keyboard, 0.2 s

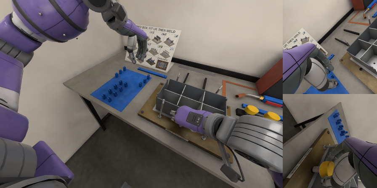R 170 353 196, 30 83 47, -86 1 51, 36, tips 15 20 124, 24 71 126, 6 71 125, -11 43 56. L -14 181 378, 0 100 1, -74 1 -67, 21, tips 15 -28 124, 21 -65 125, 3 -65 125, -12 -65 121. Base. Camera 431, 0 71 70, 100 0 0

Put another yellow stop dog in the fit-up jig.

R> d2 f1 w6 k3 x15
